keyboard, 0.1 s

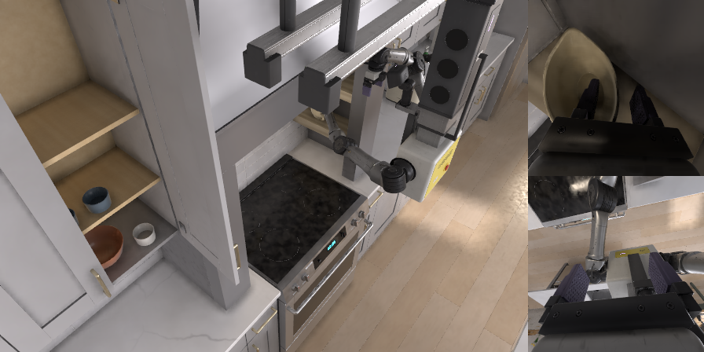R 456 1088 1632, 0 100 0, 66 0 75, 94. L 318 1524 2092, 14 67 73, 98 1 -19, 50. Base. Camera 1892, -3 71 70, 100 4 0

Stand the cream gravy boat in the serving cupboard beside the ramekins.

L> s1 x40
